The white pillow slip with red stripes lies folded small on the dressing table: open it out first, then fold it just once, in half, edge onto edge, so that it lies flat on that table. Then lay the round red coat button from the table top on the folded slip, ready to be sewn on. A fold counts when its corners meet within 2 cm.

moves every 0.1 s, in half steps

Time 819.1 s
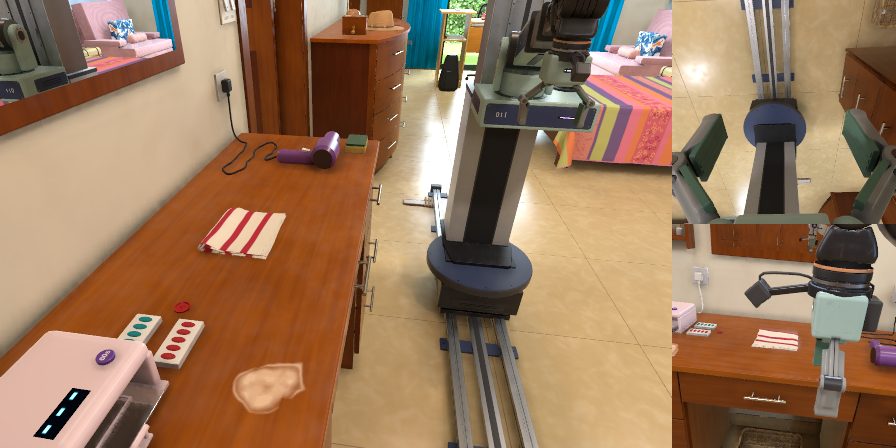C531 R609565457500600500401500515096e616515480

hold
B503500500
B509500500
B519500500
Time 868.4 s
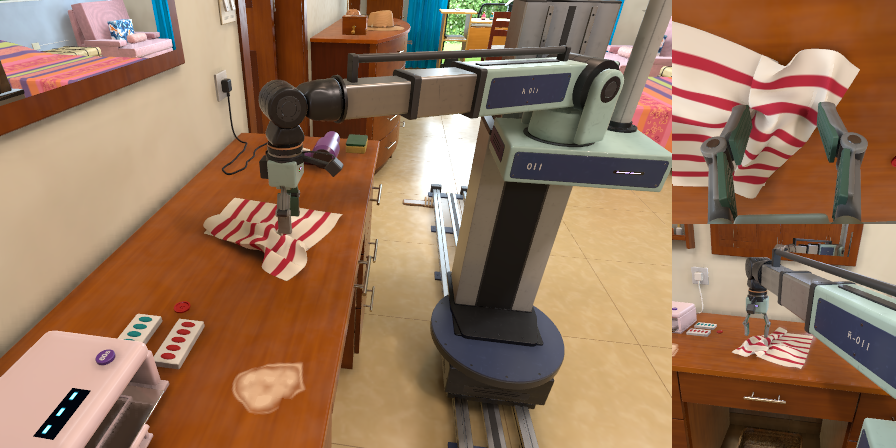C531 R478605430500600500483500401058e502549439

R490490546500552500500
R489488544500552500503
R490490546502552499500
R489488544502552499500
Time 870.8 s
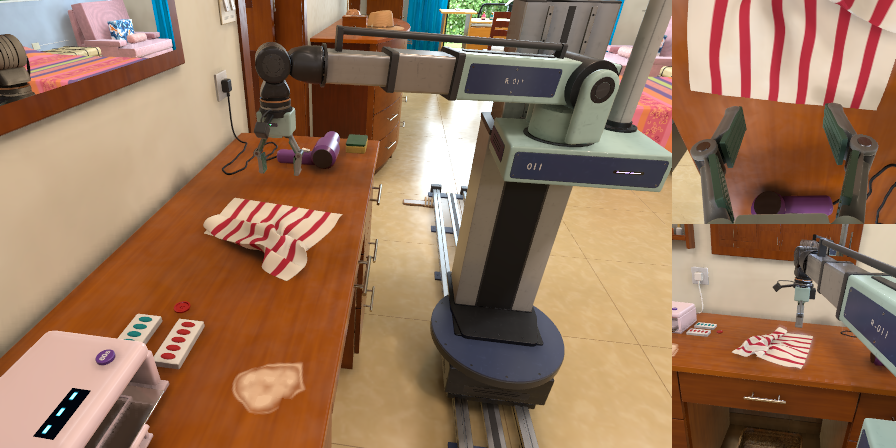C531 R470595468500600500401500514069e494540472

R499500503500502500503
hold
hold
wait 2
R499514498500502500500
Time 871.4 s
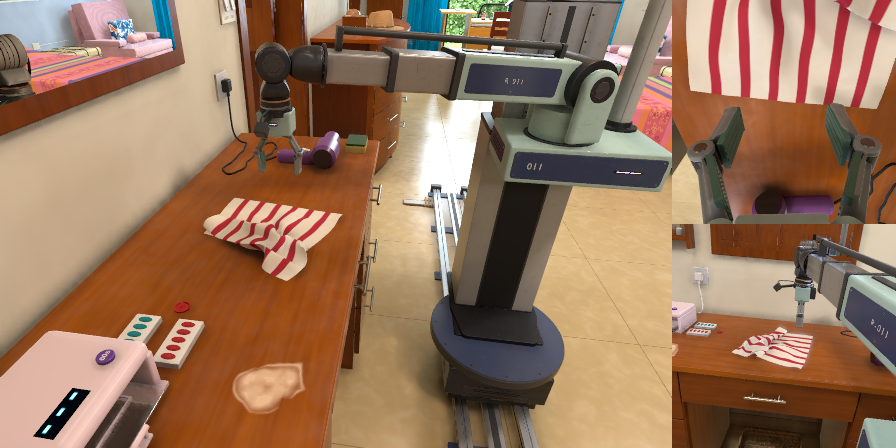C531 R470595468500600500401500515071e494540473

R498534497500504500503
R494566494500510500500
R493592492500512500505
R493606492500514500500
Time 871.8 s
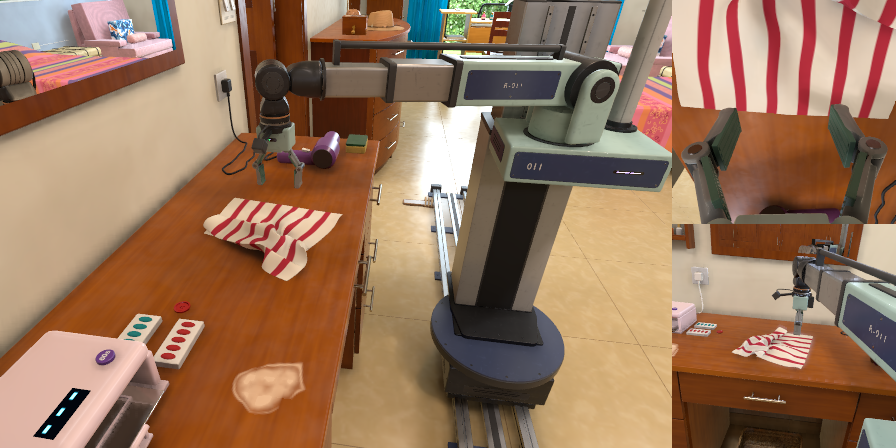C531 R469605467500600500402500519076e493547472

R493608492500514500500
R496596493
R498580497
R499560498
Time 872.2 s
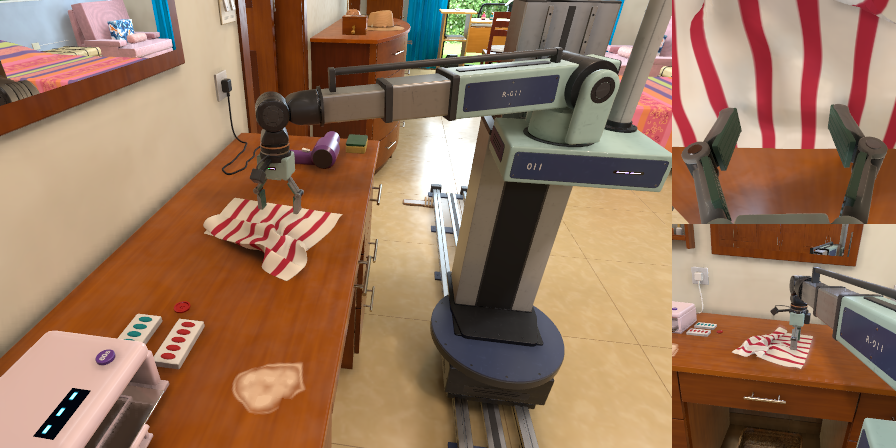C531 R468620466500600500403500524076e492561471

R500540500
R500524500
hold
hold
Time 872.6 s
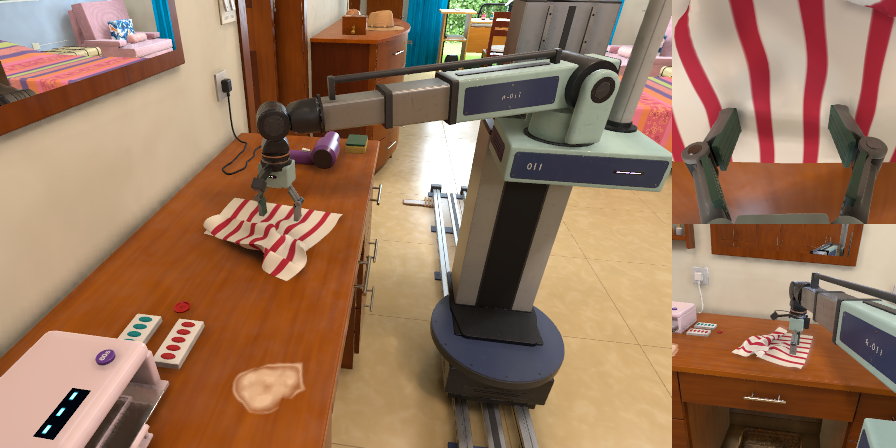C531 R468624466500600500403500524076e492565471

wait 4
R500502507
R499502522500498500500
R499502540500494500500
R498502555500492500500
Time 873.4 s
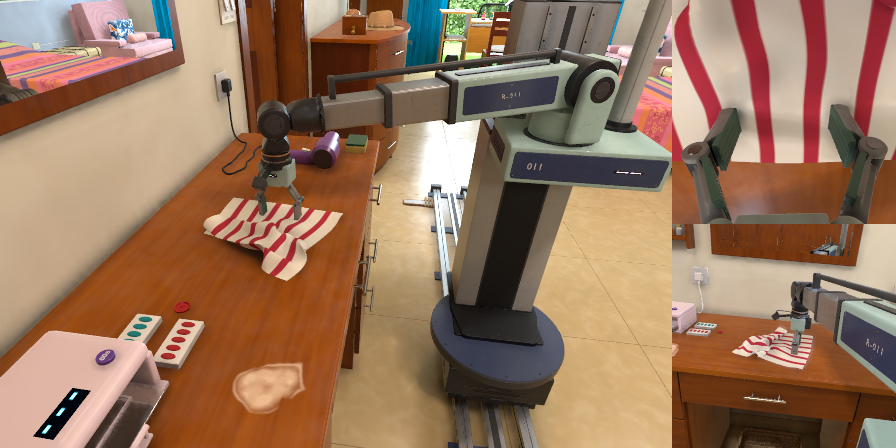C531 R468624469500600500403500524076e493565473

R499502564500490500500
R498502567500490500500
R499504568500490500500
R498502569502490499500
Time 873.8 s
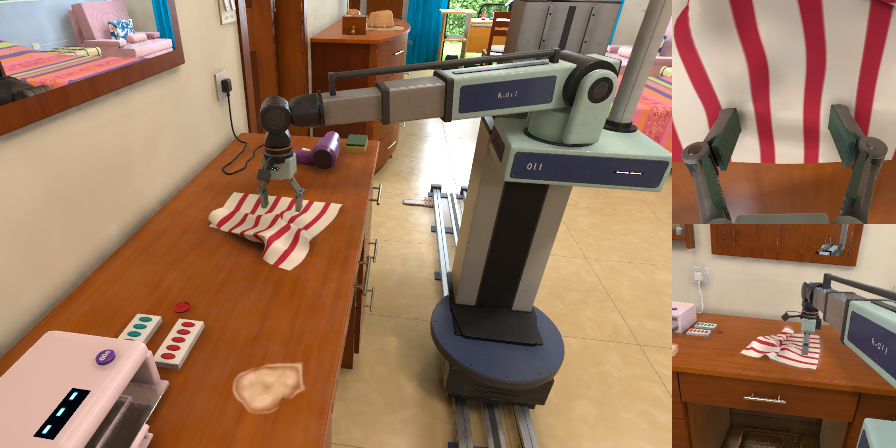C531 R468624479500600499402500518076e493565482

R499502571502490499500
R499504571502490499500
R499504564500492500500
R499502552500492500500
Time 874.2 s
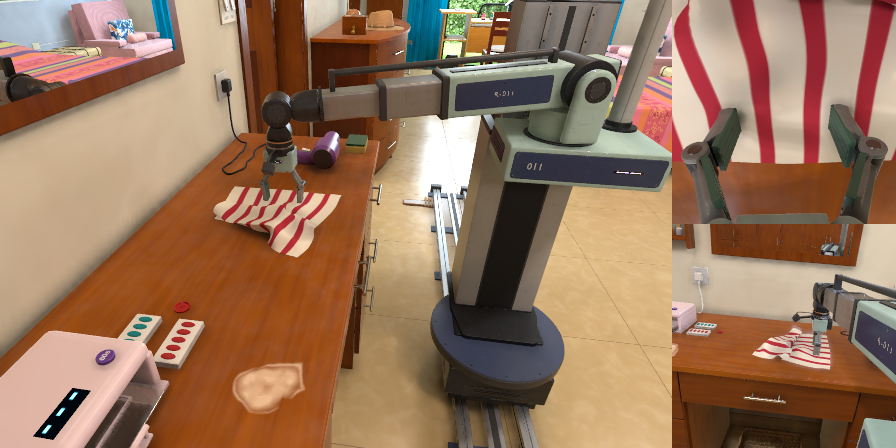C531 R467624489500600500401500513076e492565491

R498502536
R499502522
hold
hold
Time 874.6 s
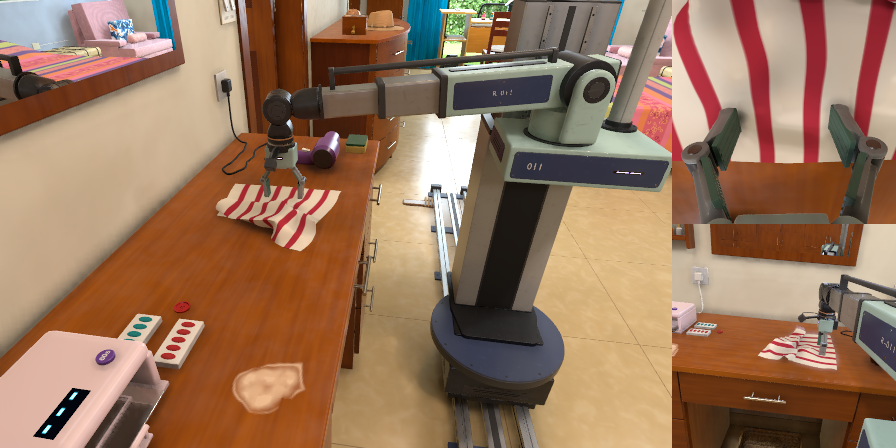C531 R467624493500600500401500511076e492565494

hold
hold
R501484502
R498462501500500500495
R490428495
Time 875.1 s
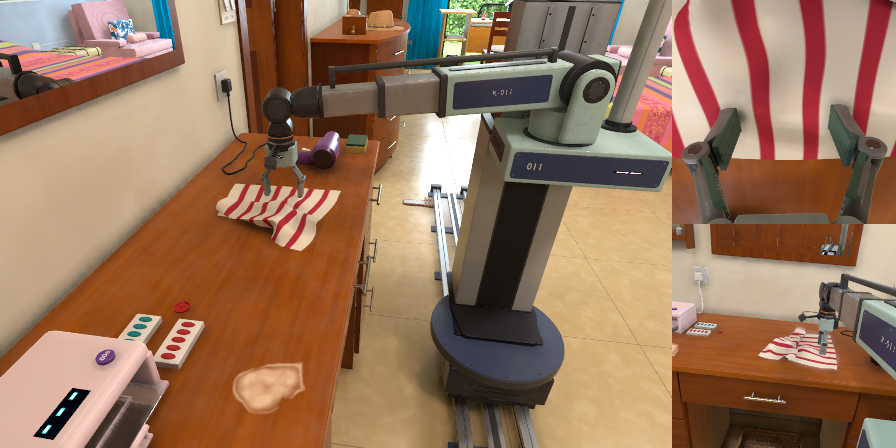C531 R467622494500600500401500511076e492563495

R478404483500502500490
R461394467
R447398455500504500496
R441410454500504500500
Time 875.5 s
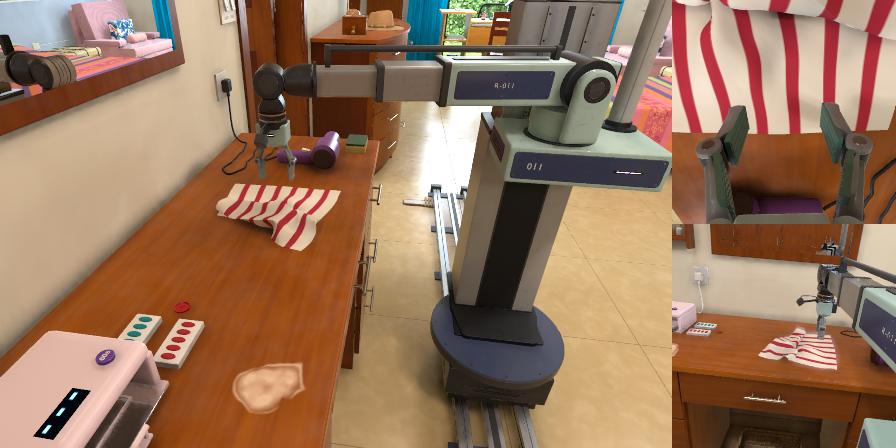C531 R464609491500600500401500512063e488550491

R445424456500504500500
R459442467500504500500
R471460475
R483478487
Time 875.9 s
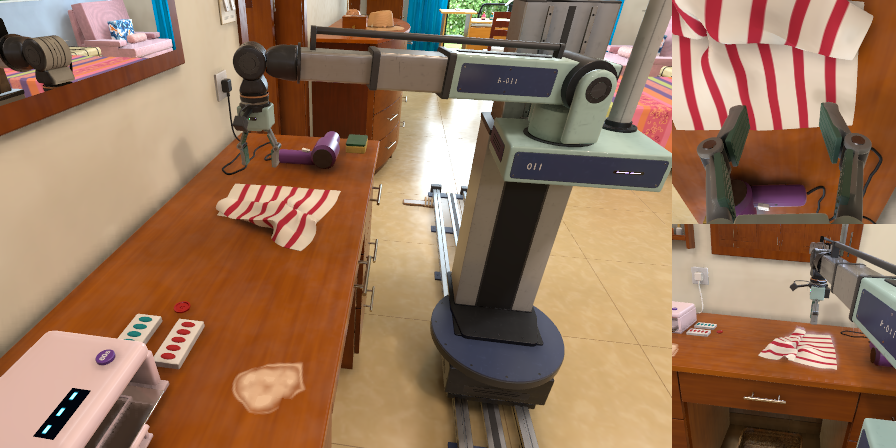C531 R455596484500600500401500514062e480541486

hold
hold
hold
hold
R509516506500500500503
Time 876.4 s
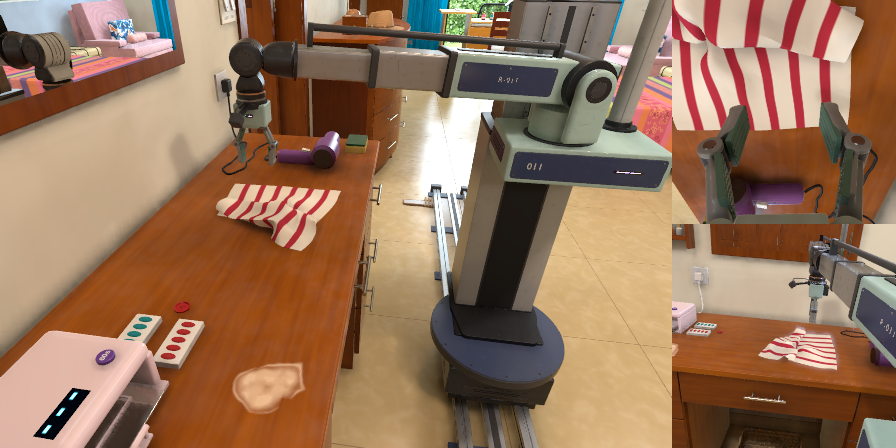C531 R454595483500600500401500514062e479540485

R520534514500500500509
R537562527
R550584535500500500508
R557600540
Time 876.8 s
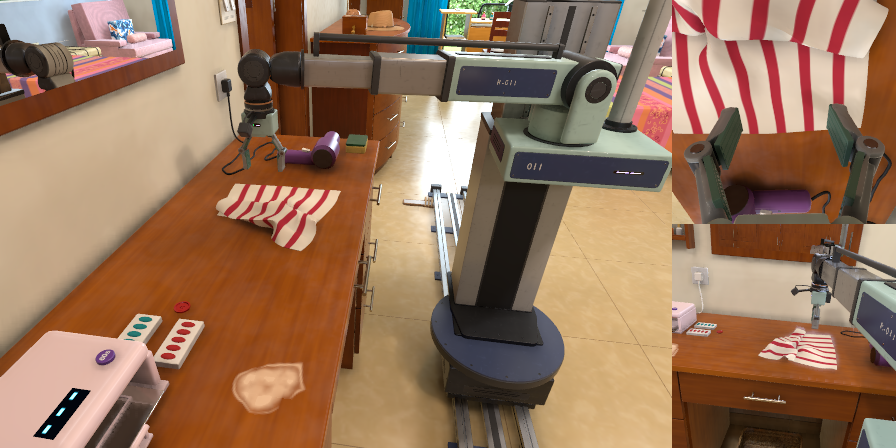C531 R458603486500600500401500514079e483547488

R556604538
R544598530
R528586518
R512566509
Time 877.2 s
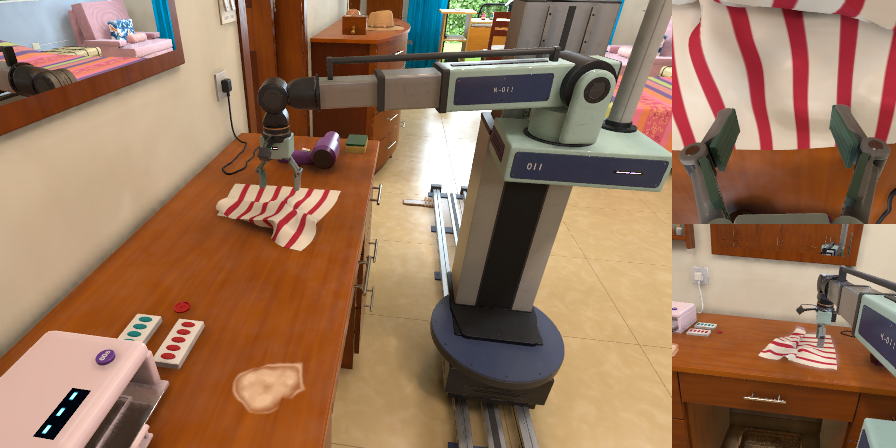C531 R466618492500600500401500514078e491560493

R504548502
R501528502
hold
hold
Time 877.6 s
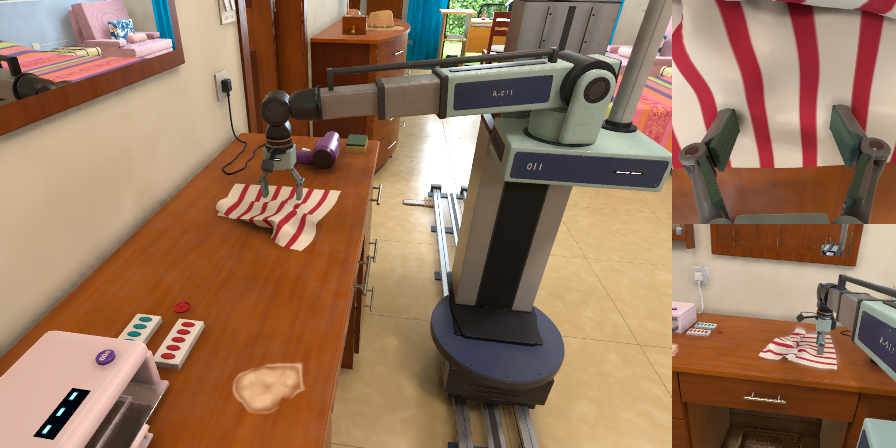C531 R466624492500600500401500514078e491565493

hold
hold
R500506500
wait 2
R501506497500494500500
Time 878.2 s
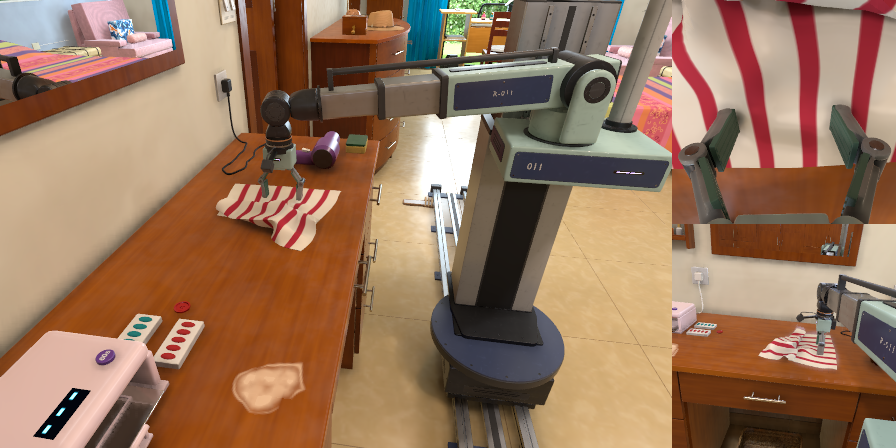C531 R466624492500600500401500514079e491565493

R504506495500484500500
R509506492500472500500
R513506490500460500500
R515506486500454500500
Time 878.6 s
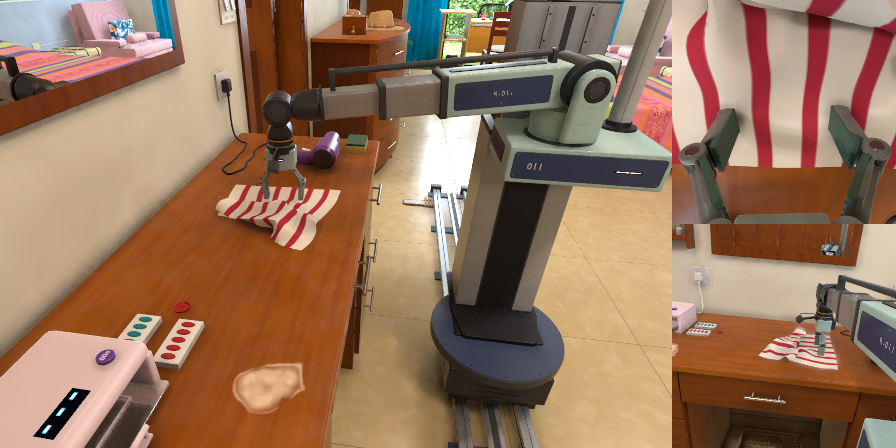C531 R468624491499600500400499500078e492565492

R515506486502450499500
R517506485501450497500
R518506487501450497500
R518506487499450498500
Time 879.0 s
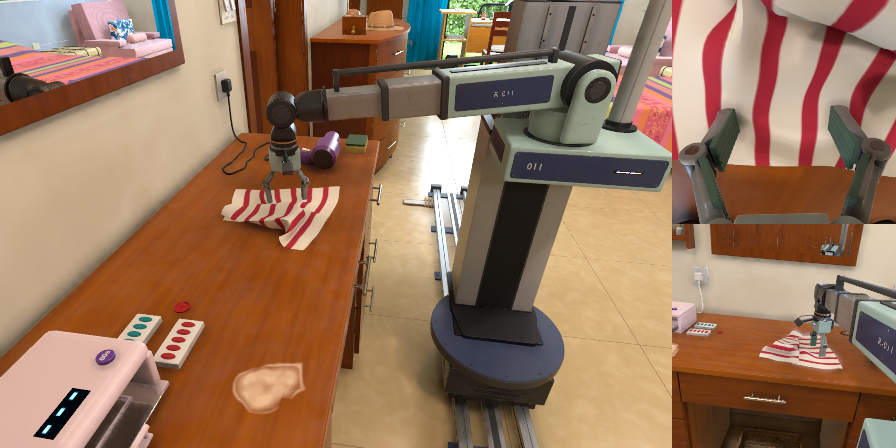C531 R470624489499600500404499474078e495565490

R517506485499448498500
R517506485499448498500
R517506485501448497500
R519506486502450499500
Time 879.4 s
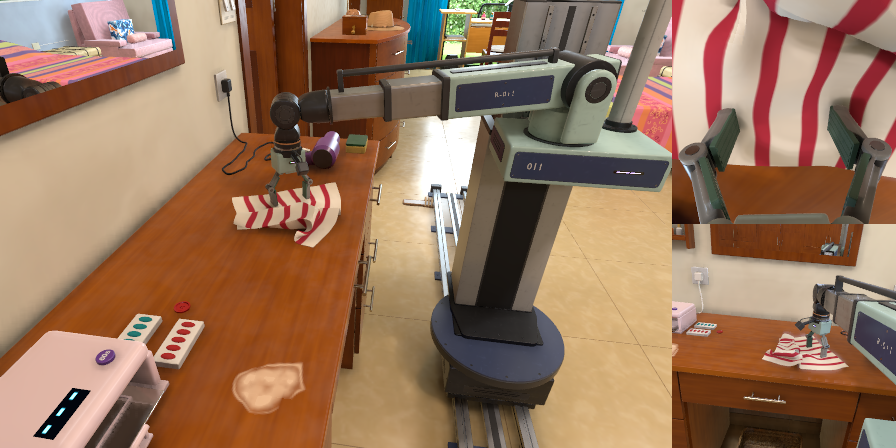C531 R472624487499600500414499448078e497565489

R521506488502450499500
R523506488502448499500
R523506488501448497500
R523506488501448497500
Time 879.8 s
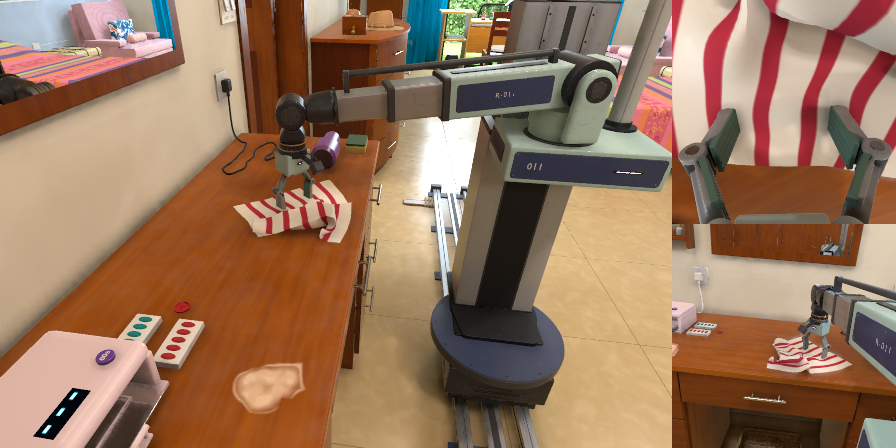C531 R475624485499600500431499427078e500565487

R524506490501450497500
R524506490501450497500
R526506489501450497500
R526506489499448498500
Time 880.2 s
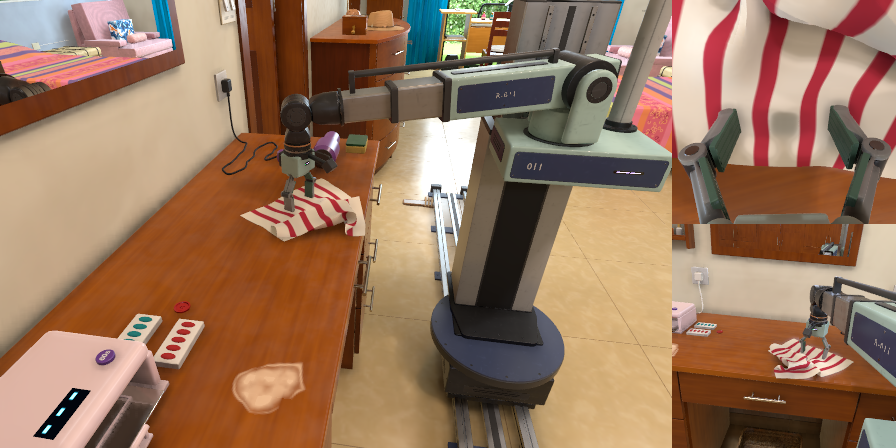C531 R478624484500600500450500413078e503565486

R526506489500448500500
R528506488500448500500
R530506489502450499500
R538506489502456499500
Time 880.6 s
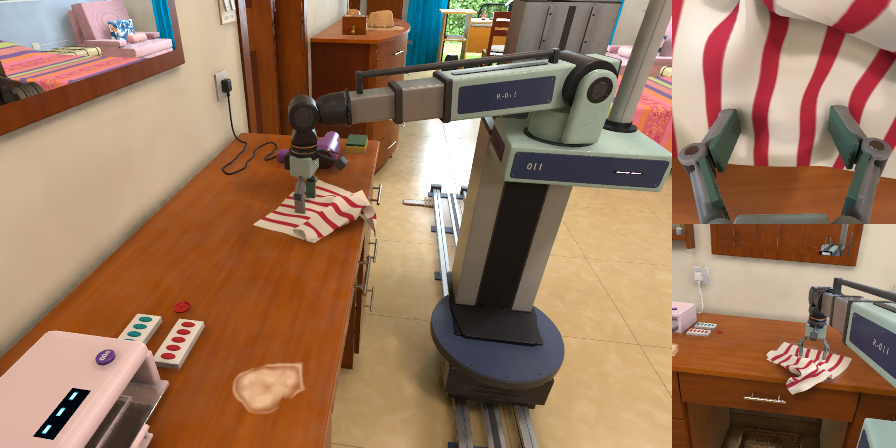C531 R482624482499600500476500403078e507565485

R548506490501470497500
R557506489
R564506489499492498500
R567506487
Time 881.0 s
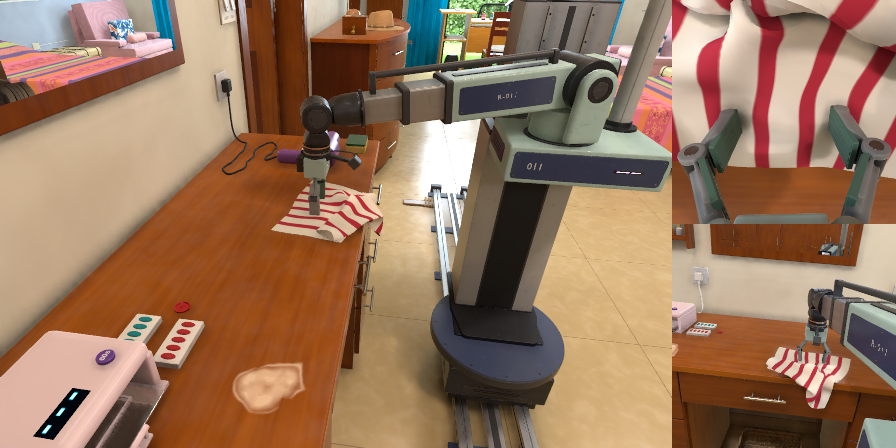C531 R491624480500600500489500401078e515565483

R568506489500498500497
R568506489500500500508
R568506489
R568506489499500498490
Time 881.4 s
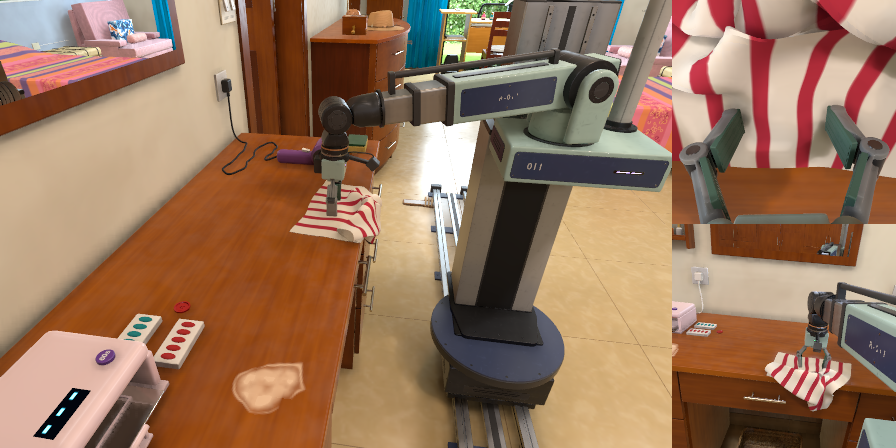C531 R502624479499600500489500401076e525565482

R568506489499500498510
R562504490499500498490
R553506491500500500490
R538500493500500500490
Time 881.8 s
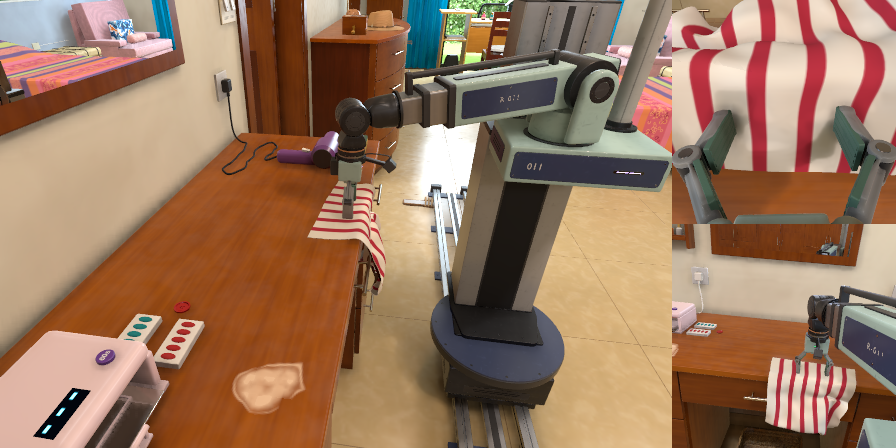C531 R511624477499600500489500401079e535565481

hold
hold
R504506500
hold
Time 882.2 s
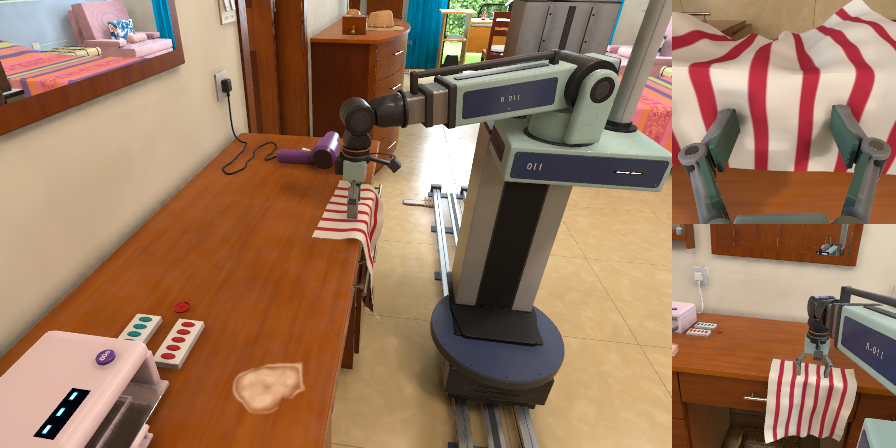C531 R513624477499600500489500401078e537564481

hold
hold
hold
hold
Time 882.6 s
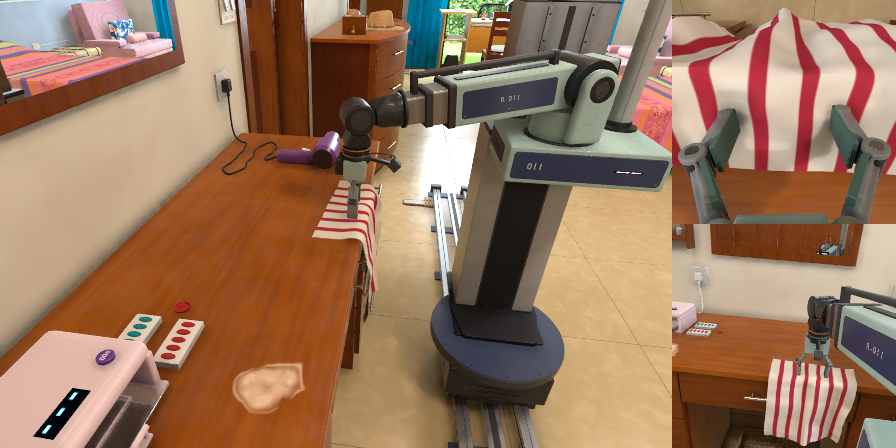C531 R513624477500600500489500401078e537564481

hold
hold
hold
hold
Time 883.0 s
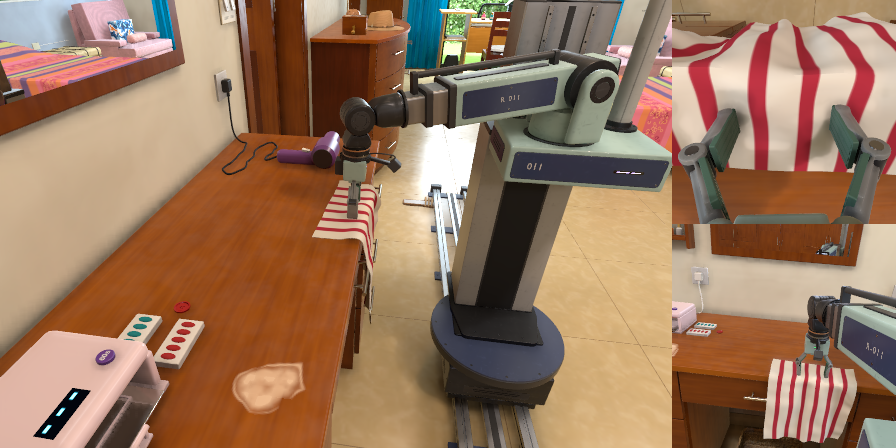C531 R513624477500600500489500401078e537564481

hold
hold
hold
hold
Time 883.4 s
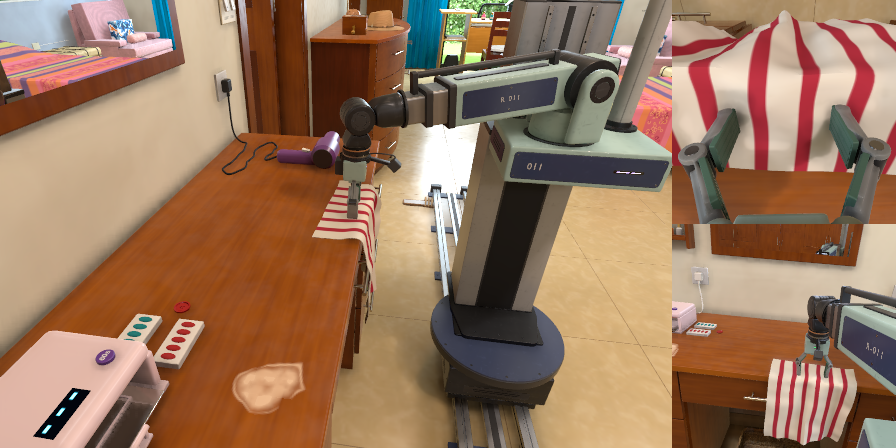C531 R513624477500600500489500401078e537564481

hold
hold
hold
hold
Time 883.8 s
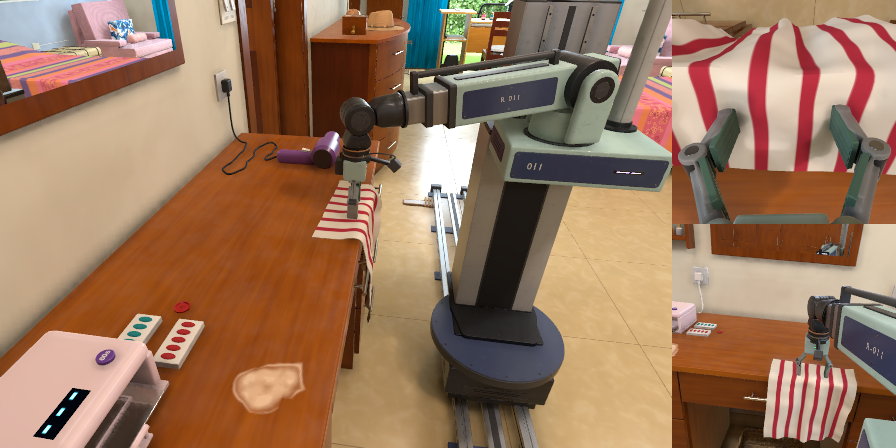C531 R513624477500600500489500401078e537564481

hold
hold
hold
hold
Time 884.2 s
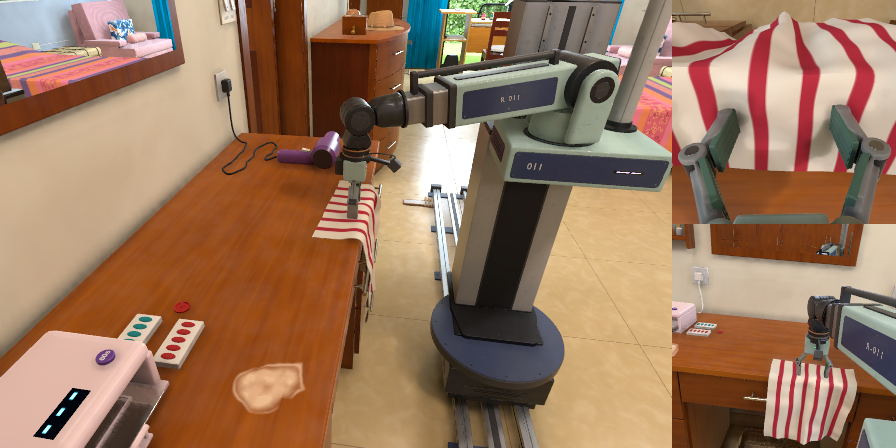C531 R513624477500600500489500401078e537564481

hold
hold
hold
R493506492
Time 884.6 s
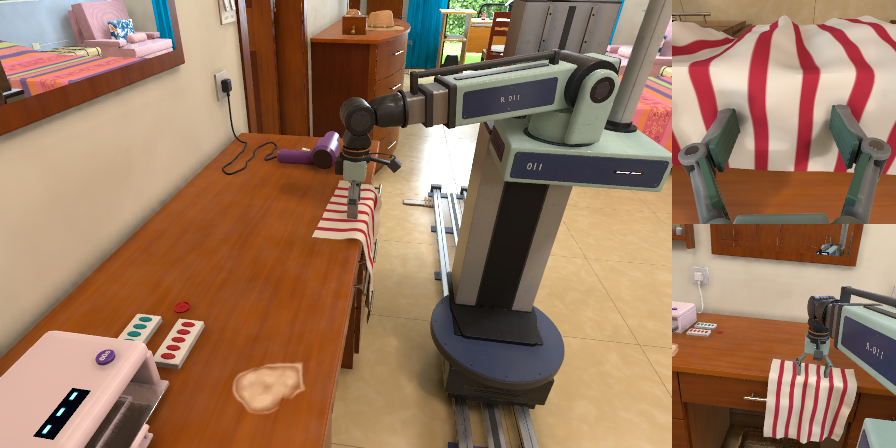C531 R513624477500600500489500401078e537564481

R481504481
R466506467500498500500
R451506455500496500500
R442506451500494500500
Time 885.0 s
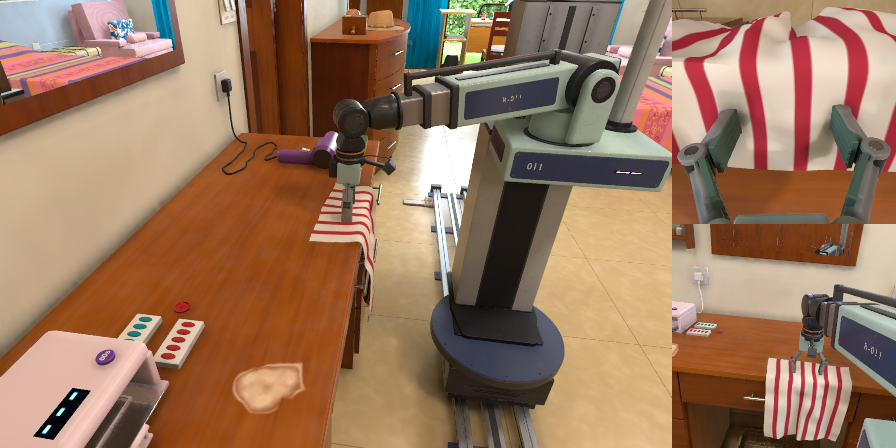C531 R508624472500600501490501400078e534565478

R433506452
R424506464
R417504475497498499500
R411504488
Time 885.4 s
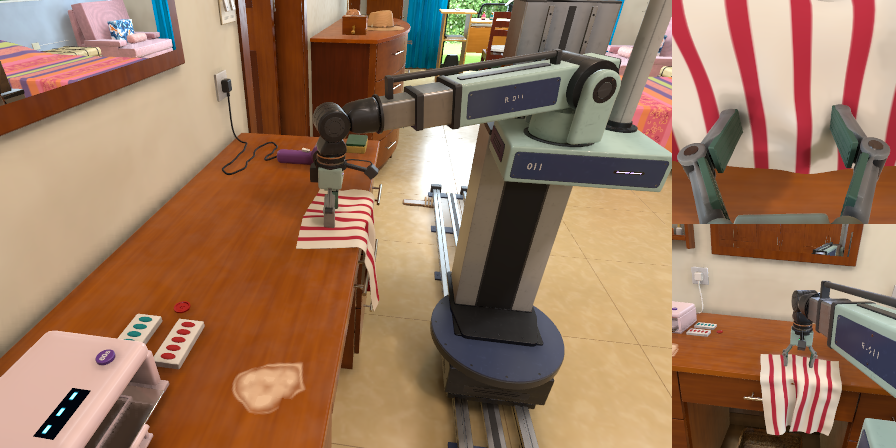C531 R497624467500600501492501400078e523565472

R407506500
R404506507
R404506511
R402504512
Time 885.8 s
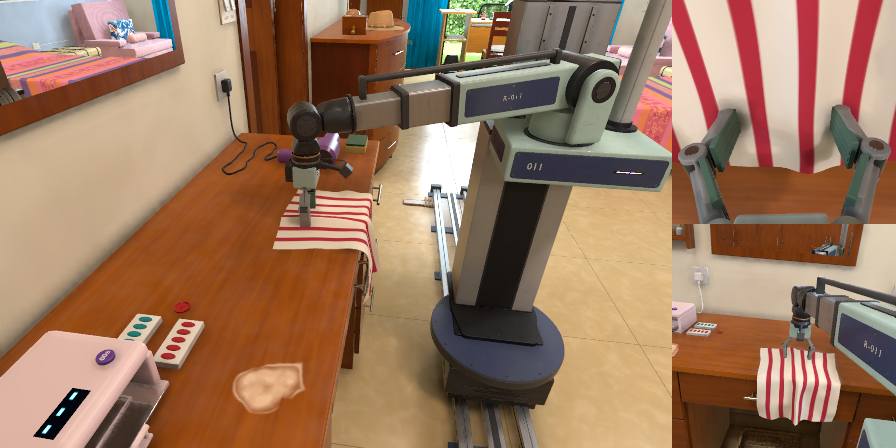C531 R483624467501600500492500400078e509565472

R403504514
R402506512
R405506513
R405506513
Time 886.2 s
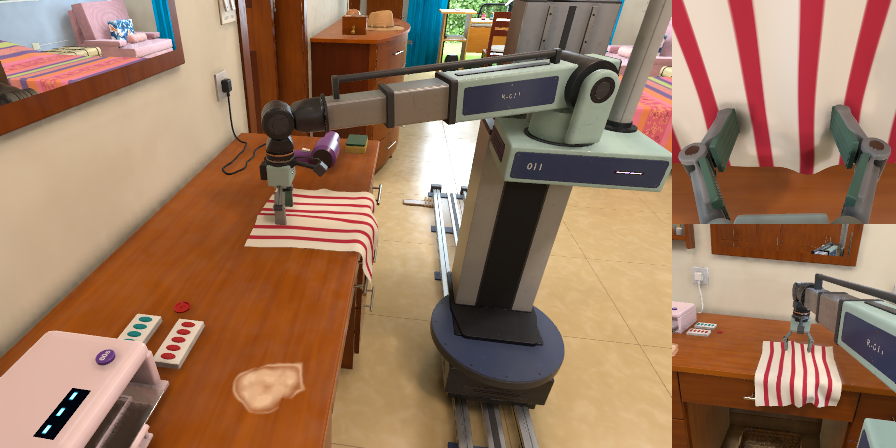C531 R469624469501600500492500400078e494565473

R403506514
R403506514
R402506512
R402506512
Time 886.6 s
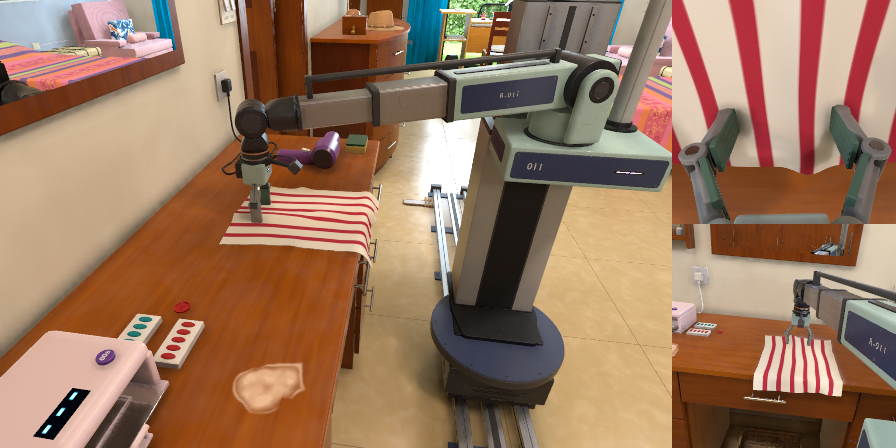C531 R454624471501600500492500400078e480565475

R403506514
R405506513
R408506514501500502500
R416506511
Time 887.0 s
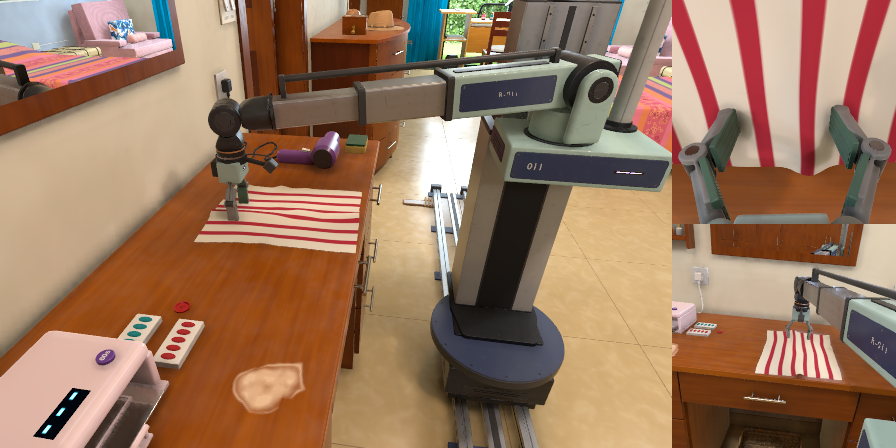C531 R442624473501600500492500400078e466566476

R432506508
R453506507
hold
hold
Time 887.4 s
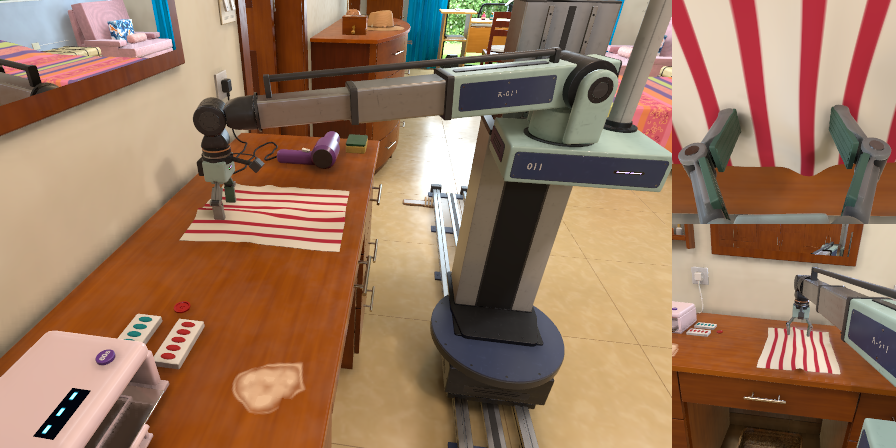C531 R433624474500600500492500400078e458566477

hold
hold
R496502500
R496484500
R496462498500500500496
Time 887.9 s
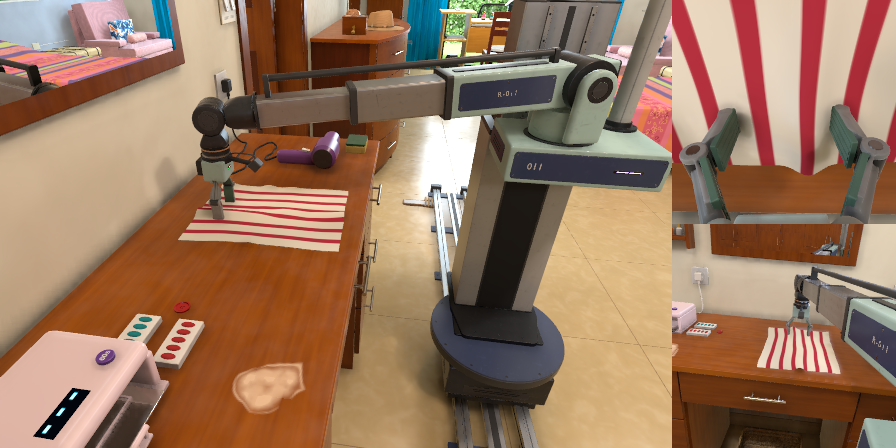C531 R433623474500600500492500400078e458565477

R494440487500506500500
R493430474500516500493
R487442459500528500500
R483460449500540500496
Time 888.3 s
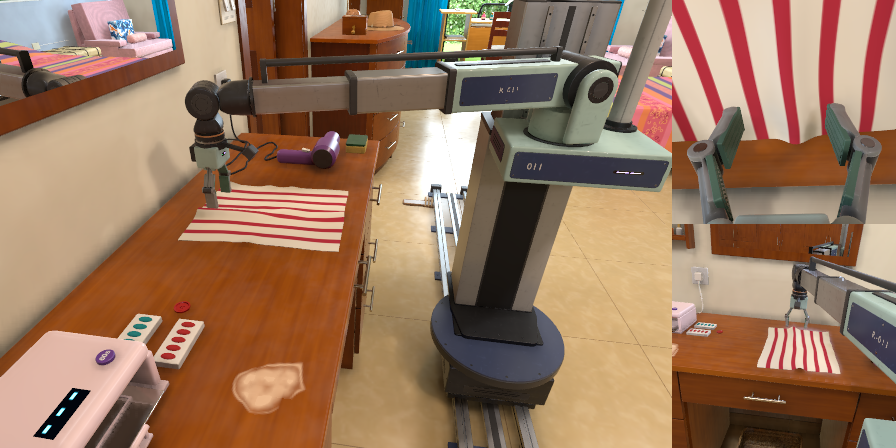C531 R431614470500600500483500401068e456557474

R481476441500546500500
R479482438500550500495
R478484434500550500500
R478486434500550500496
